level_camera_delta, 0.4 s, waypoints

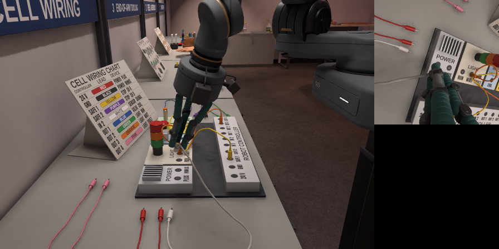R -27 297 634, -30 94 17, -84 -35 41, 16. Base. Camera 475, -1 37 93, 100 2 0

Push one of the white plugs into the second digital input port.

R518488597464503497492 B500500500
